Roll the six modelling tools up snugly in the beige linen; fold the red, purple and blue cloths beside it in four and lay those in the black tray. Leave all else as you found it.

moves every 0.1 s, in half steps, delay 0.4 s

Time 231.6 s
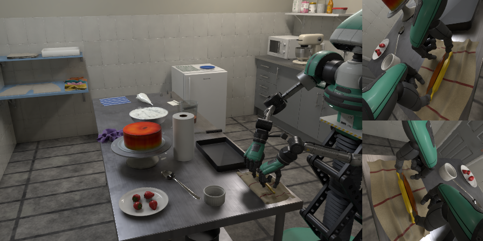C520 R583678569505600508442509419017t515524625i515569626m506543575r490540566l479539560e626625664 L591678543508600498594491468016t515475624i515431625m506456574r490460566l479461560e691636517

R500502500 L500502500i500499500
L500502500
R500502500
L500502500i500498501
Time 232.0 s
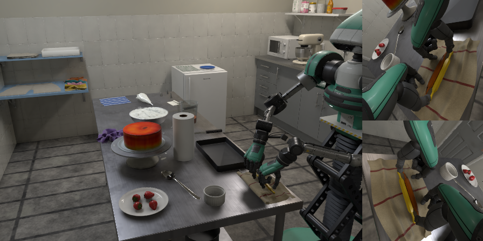C520 R584679569505600508442509419017t515524625i515569626m506543575r490540566l479539560e627626664 L591679542508600498594492468016t515475624i515432625m506456574r490460566l479461560e691636517

hold
hold
Li499498501
R500502500
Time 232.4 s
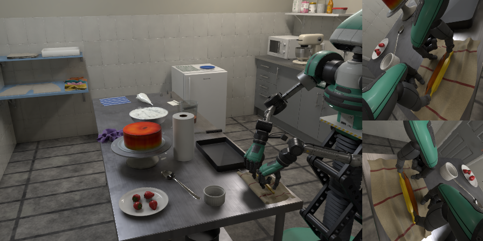C520 R583679569505600507442509419017t515524625i515569626m506543575r490540566l479539560e627626664 L591679542508600498594492468016t515475624i515432625m506456574r490460566l479461560e691636517

Li499497500
Ri499501500 L500504500
hold
L502502501
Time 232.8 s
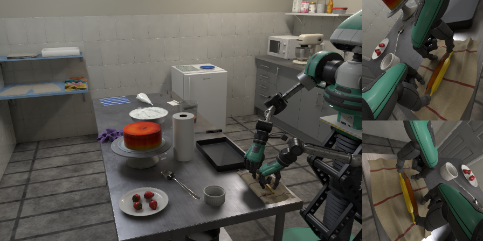C520 R584679569505600507442509419017t515524625i515569626m506543575r490540566l479539560e627626664 L590679542508600498594492468016t515475624i515432626m506456574r490460566l479461560e691636517

R501502503 L504502501
R503502503 L504502501
R506502502 L506502502
R508502502i500501500 L508502502i500498500
R510502503 L510502503
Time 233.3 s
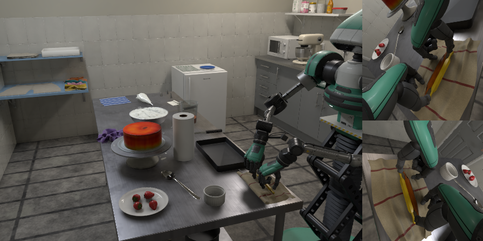C520 R584679569505600507442509419017t515524625i515569625m506543575r490540566l479539560e627626664 L591679543508600498594492468017t515475624i515431625m506456574r490460566l479461560e691636517

R510502503 L510502503
R510502503 L510502503
R509500505 L510502503
R509500505 L510502503
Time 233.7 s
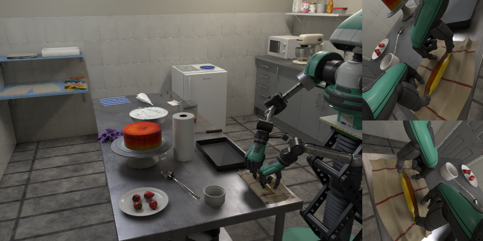C520 R585679570505600507442509419017t515524625i515569625m506543575r490540566l479539560e627626665 L592679543508600498594492468017t515475624i515430625m506456574r490460566l479461560e692637517

R509502505i500501500 L510500503i500500501
R508502502 L508500502
R506500502 L506502502
hold
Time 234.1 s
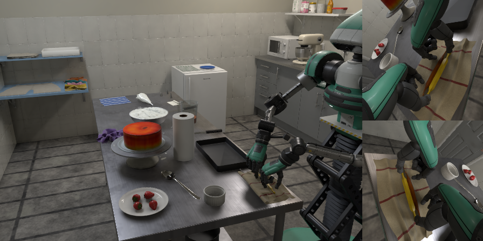C520 R587679570505600507442509419018t515524625i515570625m506543575r490540566l479539560e628627666 L594680544508600498594492468017t515475624i515429625m506456574r490460566l479461560e694637516

Ri501500500 Li499500500
hold
hold
Ri499500500 Li500500499
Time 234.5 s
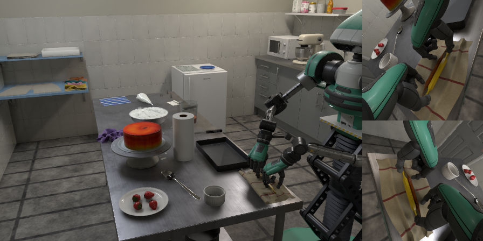C520 R588679571505600507442509419018t515524625i515570625m506543575r490540566l479539560e628627667 L595680544508600498594492468017t515475624i515430626m506456574r490460566l479461560e695637516

hold
R500502500
L500500500
L500502500
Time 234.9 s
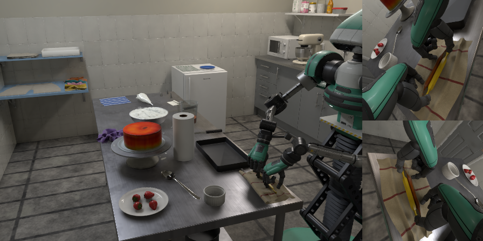C520 R588679571505600508442509419017t515524625i516569625m506543575r490540566l479539560e628627667 L595680544508600498594491468017t515475624i514430626m506456574r490460566l479461560e695637516

hold
hold
Li500500501
R500502500i499501501
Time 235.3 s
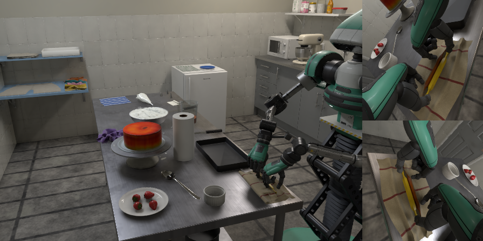C520 R588679571505600507442509419017t515524625i515569625m506543575r490540566l479539560e628627667 L595680544508600498594491468017t515475624i515431625m506456574r490460566l479461560e695637516

L500502500
hold
hold
hold
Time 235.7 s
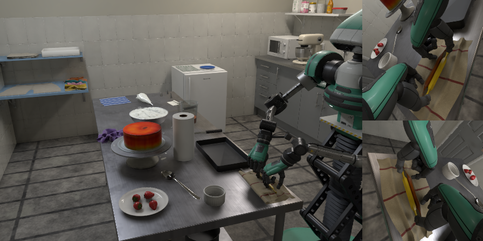C520 R588679571505600507442509419017t515524625i515569625m506543575r490540566l479539560e628627667 L595680544508600498594492468017t515475624i515431625m506456574r490460566l479461560e695637516

R500500500
L500502500
R500502500i500499499
hold
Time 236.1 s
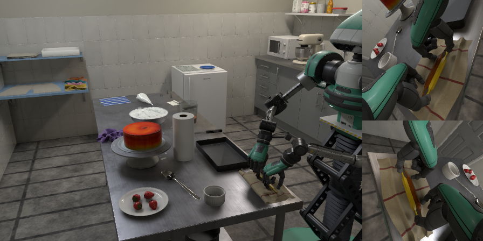C520 R588680571505600508442509419018t515524625i515570626m506543574r490540566l479539560e628627667 L595680544508600498594491468017t515475624i515431626m506456574r490460566l479461560e695637516

Li501500499
hold
R500498500 L502498501
R500494500 L500494500i499500500
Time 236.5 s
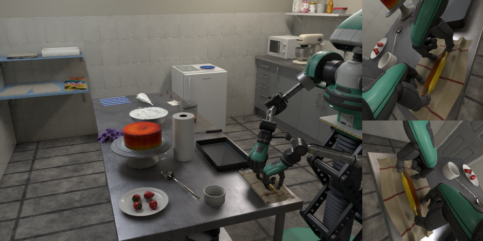C520 R588680571505600508442509419017t515524625i515569625m506543574r490540566l479539560e628627667 L595681544508600498594491468017t515475624i515431626m506456574r490460566l479461560e695637516

R500486500 L501488498
R497482501 L499484497
R494482506503506499500 L499484491499494497500
R488488513503512497500 L498486480499488496500
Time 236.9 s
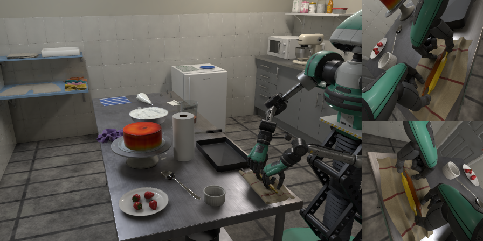C520 R588680571505600508442509419017t515524625i515569625m506543574r490540566l479539560e628627667 L595681544508600498594491468017t515475624i516431625m506456574r490460566l479461560e695637516

R481494519506518494500 L496492472499482491500
R476498522507522492500 L494496465497478489500
R476498522507524492500 L494498465497476489500
R478498524508524494500 L494498465497476491500
